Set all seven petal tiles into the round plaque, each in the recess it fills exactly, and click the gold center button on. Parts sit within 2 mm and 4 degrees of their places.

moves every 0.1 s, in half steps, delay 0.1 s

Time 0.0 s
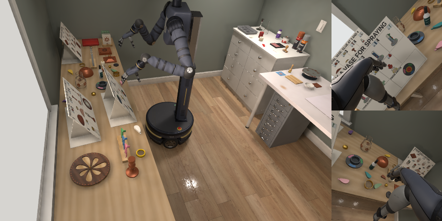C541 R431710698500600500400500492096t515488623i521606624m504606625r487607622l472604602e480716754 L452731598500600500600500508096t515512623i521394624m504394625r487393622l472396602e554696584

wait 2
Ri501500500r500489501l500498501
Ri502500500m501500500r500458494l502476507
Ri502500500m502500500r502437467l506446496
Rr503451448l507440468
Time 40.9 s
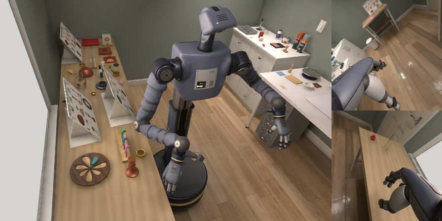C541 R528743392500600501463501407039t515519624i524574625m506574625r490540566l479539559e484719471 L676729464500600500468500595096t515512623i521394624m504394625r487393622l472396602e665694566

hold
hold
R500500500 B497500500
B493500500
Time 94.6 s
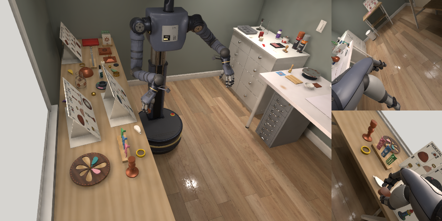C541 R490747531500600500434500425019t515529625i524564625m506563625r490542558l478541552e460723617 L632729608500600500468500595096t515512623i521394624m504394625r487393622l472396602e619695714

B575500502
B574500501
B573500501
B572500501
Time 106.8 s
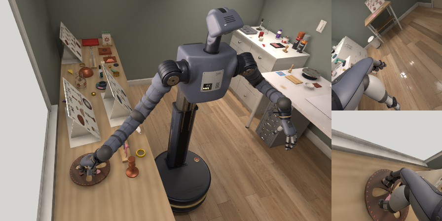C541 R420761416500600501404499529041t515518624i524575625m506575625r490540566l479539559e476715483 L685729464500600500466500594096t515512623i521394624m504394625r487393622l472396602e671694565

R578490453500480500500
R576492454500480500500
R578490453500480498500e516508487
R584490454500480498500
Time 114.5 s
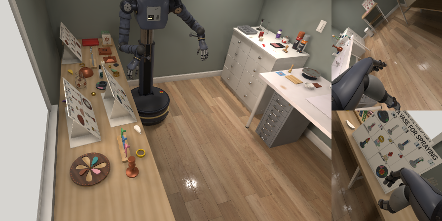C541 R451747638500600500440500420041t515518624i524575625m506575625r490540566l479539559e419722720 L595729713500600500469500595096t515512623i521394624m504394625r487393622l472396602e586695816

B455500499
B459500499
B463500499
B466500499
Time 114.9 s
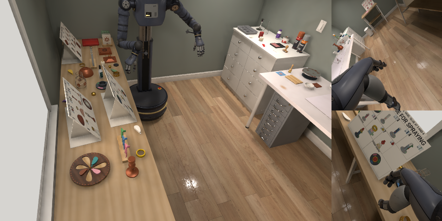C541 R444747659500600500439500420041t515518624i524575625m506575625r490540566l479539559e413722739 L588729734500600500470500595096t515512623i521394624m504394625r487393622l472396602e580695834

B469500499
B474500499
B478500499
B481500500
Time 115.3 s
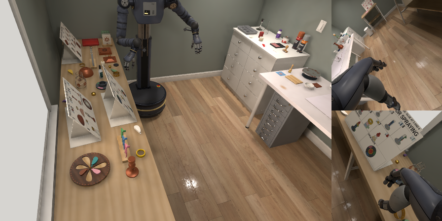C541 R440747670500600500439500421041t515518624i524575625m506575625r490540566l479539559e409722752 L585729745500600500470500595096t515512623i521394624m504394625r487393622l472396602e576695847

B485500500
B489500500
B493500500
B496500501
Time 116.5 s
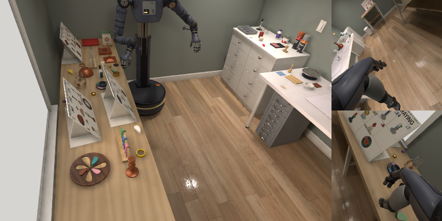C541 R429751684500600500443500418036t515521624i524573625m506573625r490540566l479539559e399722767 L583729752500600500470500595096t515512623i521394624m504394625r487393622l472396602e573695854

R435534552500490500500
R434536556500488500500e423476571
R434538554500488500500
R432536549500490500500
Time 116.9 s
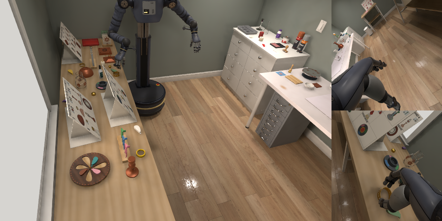C541 R415759696500600500450500413036t515521624i524572625m506573625r490540566l479539559e383719782 L583729752500600500470500595096t515512623i521394624m504394625r487393622l472396602e573695854

R437532543500490500500
R445526538500490500500 L500500498
R456522534500492500500
R464520526500494500500e467472527
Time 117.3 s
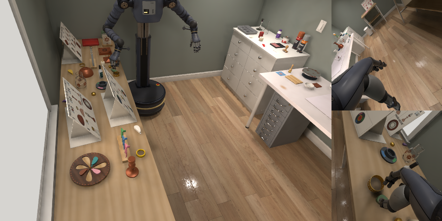C541 R402766705500600500457500410036t515521624i524572625m506573625r490540566l479539559e370711795 L582729752500600500470500595096t515512623i521394624m504394625r487393622l472396602e573695854

R477514519
R486506511
R495502505
hold
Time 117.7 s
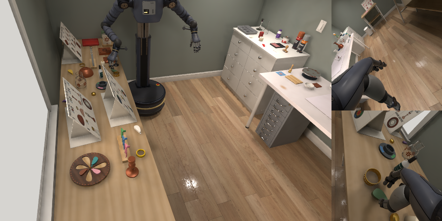C541 R397768709500600500459500409036t515521624i524572625m506573625r490540566l479539559e365707799 L582729752500600500470500595096t515512623i521394624m504394625r487393622l472396602e573695854

hold
R500506500
R500514500
R500526498
R502534498
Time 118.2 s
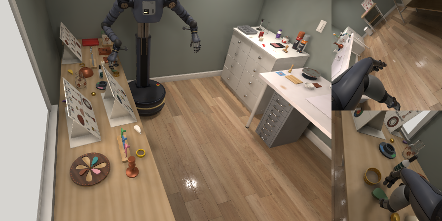C541 R397770709500600500459500409036t515521624i524572625m506573625r490540566l479539559e366707799 L582729752500600500470500595096t515512623i521394624m504394625r487393622l472396602e573695854

R500532500
R500526502
R500518502
R500510500
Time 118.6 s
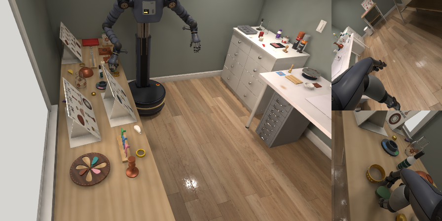C541 R397776708500600500459500409036t515521624i524572625m506573625r490540566l479539559e368709799 L582729752500600500470500595096t515512623i521394624m504394625r487393622l472396602e573695854

hold
hold
hold
Rt500505500i500495500m500495500
hold
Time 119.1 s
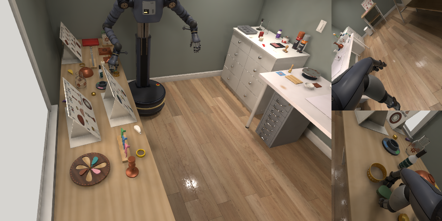C541 R397778708500600500459500409036t515521624i524572625m506572625r490540566l479539559e369709799 L582729752500600500470500595096t515512623i521394624m504394625r487393622l472396602e573695854

Rt500505500i500495500m500495500
Rt500505500i500495500m500495500
Rt500499500i500501500m500498500
Rt500505499i500498499m500499499
Rt501509498i499497499m500498499r500500497l500500498
hold
Ri499496499m500496499r500500497l501500497
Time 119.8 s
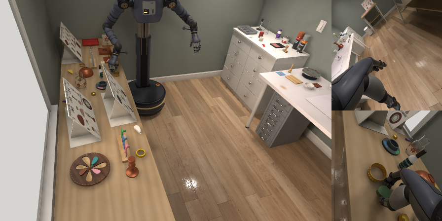C541 R397778708500600500459500409027t515526625i524568625m506567625r490540565l479539559e368709799 L582729752500600500470500595096t515512623i521394624m504394625r487393622l472396602e573695854

Ri500495499r500500497
Rl501501498
Rt500507498r500500497l500500498
hold
R500496500r500501498l500501498
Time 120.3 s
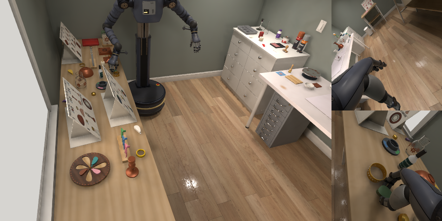C541 R397778708500600500459500409026t515526624i524567625m506567625r490540561l479539555e368709799 L582729752500600500470500595096t515512623i521394624m504394625r487393622l472396602e573695854

R500488500
R500474500e487490497
R500460500r499501498l500501499
R504444497
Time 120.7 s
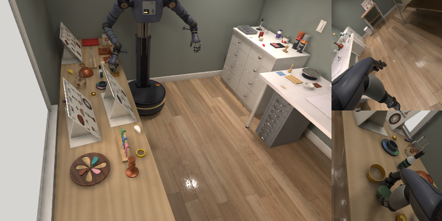C541 R397775708500600500459500409026t515526624i524567625m506567625r491541559l479540553e367708799 L582729752500600500470500595096t515512623i521394624m504394625r487393622l472396602e573695854

R511428494
R525428483500502500500
R542442467500506500500
R557460458502510500500e543540440
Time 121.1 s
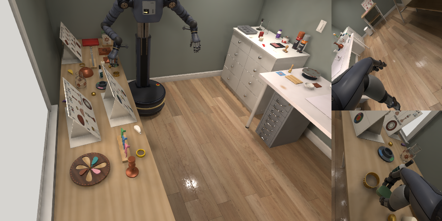C541 R400761707500600500458500409026t515526624i524567625m506567625r490542557l479541552e366708797 L582729752500600500470500595096t515512623i521394624m504394625r487393622l472396602e573695854

R566472456502512500500
R568478455500512500500
R570478453500510500500
R568480455500510500500
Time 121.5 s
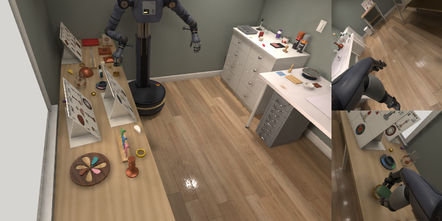C541 R414754697500600500451500413026t515526624i524567625m506567625r490542557l479541552e378717784 L582729752500600500470500595096t515512623i521394624m504394625r487393622l472396602e573695854

R569480457500510500500t502508499
R565482460500510500500
R559482461500508500500e560508443
R552484465500508500500
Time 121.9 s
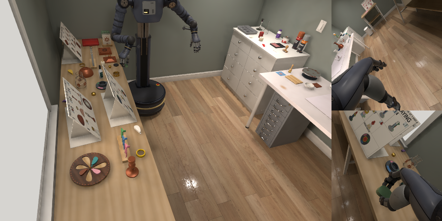C541 R429749688500600500444500417026t516526625i524567625m506567625r490542557l479541552e394722770 L582729752500600500470500595096t515512623i521394624m504394625r487393622l472396602e573695854

R541488471500506500500
R529492480500504500500
R518494486
R509494492498502498500
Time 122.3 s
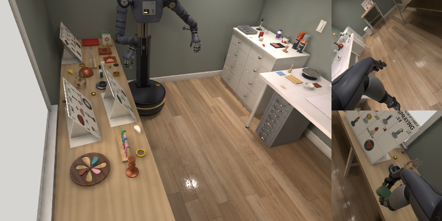C541 R438747681500600501440500420026t516526625i524567625m506567625r490542557l479541552e404722761 L582729752500600500470500595096t515512623i521394624m504394625r487393622l472396602e573695854

R502498498
hold
R500500500
hold
R502500500 L500500502
B503500499
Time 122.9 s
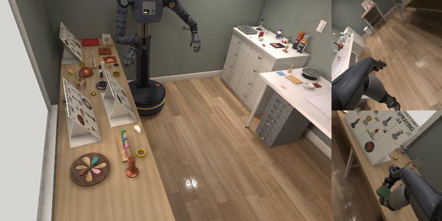C541 R439746680500600500439500420026t516526625i524567625m506567625r490542557l479541552e405722760 L582729752500600500470500595096t515512623i521394624m504394625r487393622l472396602e573695854

B508500499
B513500500
Rt500508498 B516500500
B520500500
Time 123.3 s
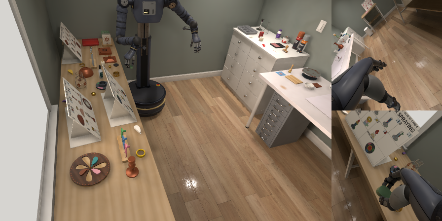C541 R440746677500600499439500420026t516526625i524567625m506567625r490542557l479541552e407722757 L583729749500600500470500595096t515512623i521394624m504394625r487393622l472396602e574695851

B524500500
B528500500
B532500500
B536500500
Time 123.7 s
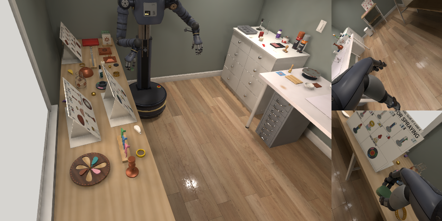C541 R443746668500600499439500420026t515526624i524567625m506567625r490542557l479541552e410722748 L586729739500600500470500595096t515512623i521394624m504394625r487393622l472396602e577695841

B540500500
B543500500
B546500500
B549500500
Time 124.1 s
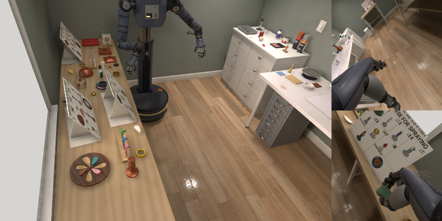C541 R448746651500600500439500421026t515526624i524567625m506567625r490542557l479541552e415722731 L591729723500600500470500595096t515512623i521394624m504394625r487393622l472396602e583695825

B552500500
B555500500
B558500500
B561500500
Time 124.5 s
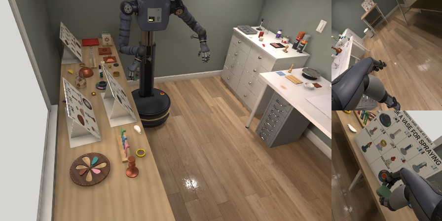C541 R455746629500600500439500421026t515526624i524567625m506567625r490542557l479541552e421722709 L598729701500600500470500595096t515512623i521394624m504394625r487393622l472396602e589695803

B563500500
B565500500
B567500499
B569500499
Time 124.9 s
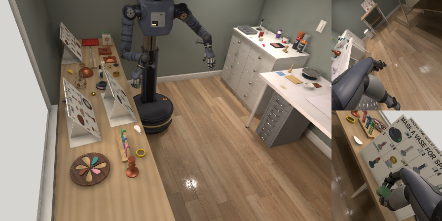C541 R463746603500600500439500421026t515526624i524567625m506567625r490542557l479541552e430722683 L606729674500600500470500595096t515512623i521394624m504394625r487393622l472396602e598695776

B570500500
B571500500
B573500500
B574500500
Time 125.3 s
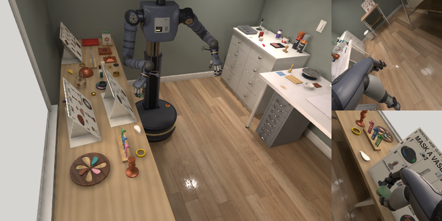C541 R472746573500600500439500421026t515526624i524567625m506567625r490542557l479541552e439722653 L616729644500600500470500596096t515512623i521394624m504394625r487393622l472396602e607695747

B574500500
B574500499
B575500499
B575500500
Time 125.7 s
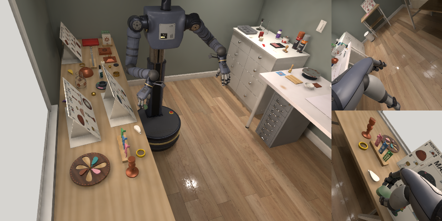C541 R482746542500600500439500421026t515526624i524567625m506567625r490542557l479541552e448722622 L625729613500600500470500596096t515512623i521394624m504394625r487393622l472396602e616695715

B574500500
B573500500
B573500500
B572500500
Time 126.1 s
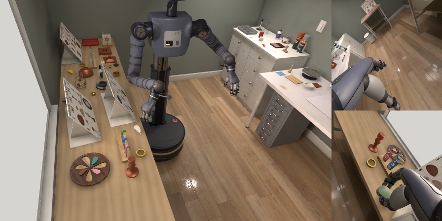C541 R492746510500600500439500421026t515526624i524567625m506567625r490542557l479541552e458722591 L635729581500600500471500596096t515512623i521394624m504394625r487393622l472396602e626695684

B571500499
B570500499
B568500500
B566500500
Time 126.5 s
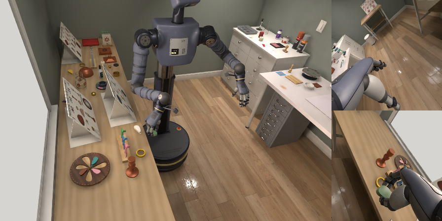C541 R501746480500600500439500421026t515526624i524567625m506567625r490542557l479541552e467722561 L644729551500600500471500596096t515512623i521394624m504394625r487393622l472396602e636695653

B564500500
B561500500
B559500500
B557500500
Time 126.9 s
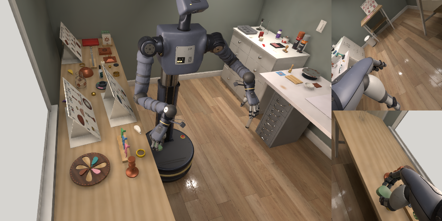C541 R509746453500600500439500421026t515526624i524567625m506567625r490542557l479541552e476722533 L652729524500600500471500596096t515512623i521394624m504394625r487393622l472396602e644695626

B554500500
B550500499
B547500499
B544500500
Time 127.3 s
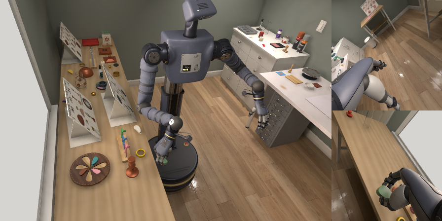C541 R516746430500600500439500421026t515526624i524567625m506567625r490542557l479541552e483722510 L659729501500600500471500596096t515512623i521394624m504394625r487393622l472396602e651695603

B541500500
B538500500
B534500500
B530500500
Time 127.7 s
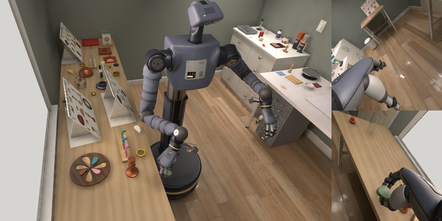C541 R521746412500600500439500421026t515526624i524567625m506567625r490542557l479541552e488722493 L665729483500600500471500596096t515512623i521394624m504394625r487393622l472396602e656695586

B526500500
B522500500
B518500500
B514500500
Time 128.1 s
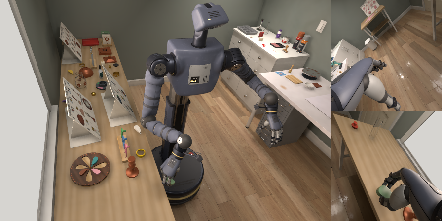C541 R525746401500600500439500421026t515526624i524567625m506567625r490542557l479541552e491722482 L668729472500600500471500596096t515512623i521394624m504394625r487393622l472396602e660695574

B510500500
B506500500
hold
hold
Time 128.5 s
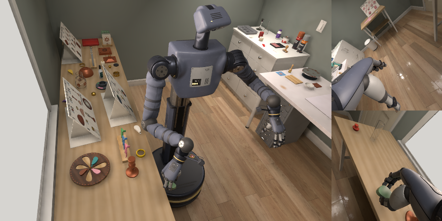C541 R526746396500600500439500421026t515526624i524567625m506567625r490542557l479541552e493722477 L670729467500600500471500596096t515512623i521394624m504394625r487393622l472396602e661695570

R490498502
R475500499500502500500
R456504497500506500500
R438508496500510500500i499497499m500496498
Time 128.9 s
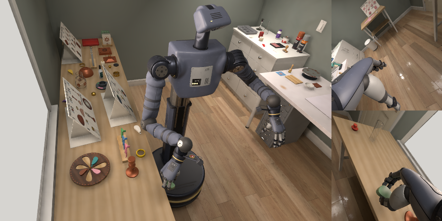C541 R524746396500600500438500421026t515526624i524567625m506567625r490542557l479541552e491722477 L670729467500600500471500596096t515512623i521394624m504394625r487393622l472396602e661695570

R422506498500510500500
R410506500500510500500
R406510501500512500500e449492521
R406514501500512500500
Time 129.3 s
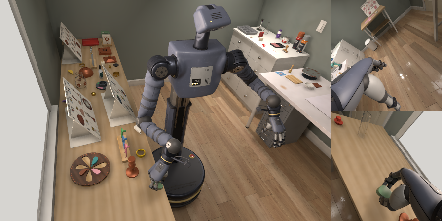C541 R507748396500600500433500426026t515526624i524568625m507567625r490542557l479541552e483721481 L670729467500600500471500596096t515512623i521394624m504394625r487393622l472396602e661695570

R406512499500512502500
R405508497500512502500
R408510499500512500500
R408512500500512500500e458486515
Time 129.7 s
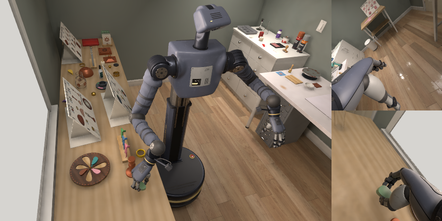C541 R486750395500600500426500432026t515526624i524568625m507567625r490542557l479541552e473719485 L669729467500600500471500596096t515512623i521394624m504394625r487393622l472396602e661695570

R407510503500514502500
R405508505500514502500
R408510511500512500500
R413514514498512500500
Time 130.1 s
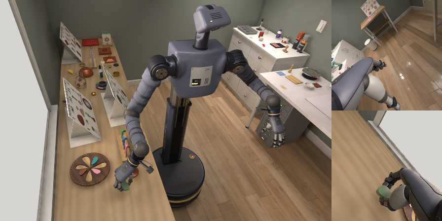C541 R466753396500600501420500440026t515526624i524568625m507567625r490542557l479541552e465716489 L669729467500600500471500596096t515512623i521394624m504394625r487393622l472396602e661695570

R415518522498512500500
R414518528500510502500e469484529
R415518534500510502500
R415516536500510500500
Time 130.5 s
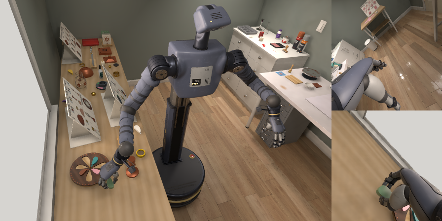C541 R447757400500600500415500447026t515526624i524568625m507567625r490542557l479541552e459714494 L670729467500600500471500596096t515512623i521394624m504394625r487393622l472396602e661695570

R418518539500510500500
R423518540500512500500
R427516542500510500500
R433516540500508502500e481486528
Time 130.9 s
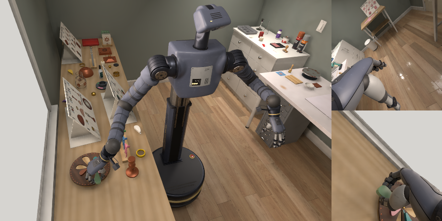C541 R428761409500600500411500454026t515526624i524568625m507567625r490542557l479541552e455711501 L669729467500600500471500596096t515512623i521394624m504394625r487393622l472396602e661695570

R444514534500508502500
R457510527500506500500
R471504518500504500500
R482502510
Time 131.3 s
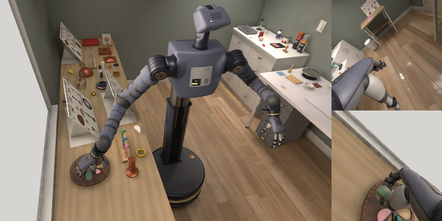C541 R416764416500600500409500459026t515526624i524568625m507567625r490542557l479541552e452708506 L669729467500600500471500596096t515512623i521394624m504394625r487393622l472396602e661695570

R493500504
hold
hold
R500502500502502502500
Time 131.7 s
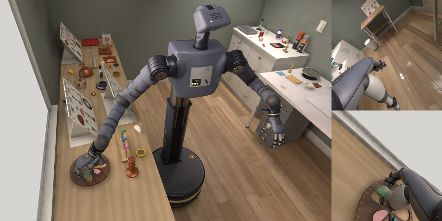C541 R413764418500600500408500460026t515526624i524568625m507567625r490542557l479541552e451708507 L669729467500600500471500596096t515512623i521394624m504394625r487393622l472396602e661695570

R502506502504502501500
R503512504507502503500
R501516506509502504500
R503520505507500503500
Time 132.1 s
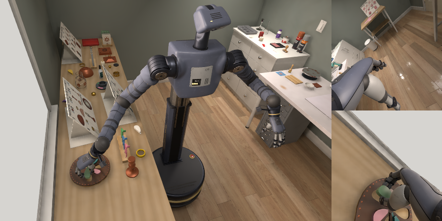C541 R413766418498600504408500461026t515526624i524568625m507567625r490542557l479541552e452708506 L669729467500600500471500596096t515512623i521394624m504394625r487393622l472396602e661695570

R503522505504500501500
R503520504
R502514502
R500508502
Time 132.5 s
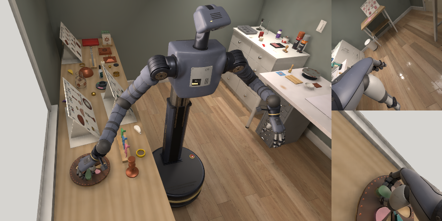C541 R414770419498600507408500462026t515526624i524568625m507567625r490542557l479541552e453709505 L669729467500600500471500596096t515512623i521394624m504394625r487393622l472396602e661695570

R500504500
hold
R500500500
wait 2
R500502500502500500500
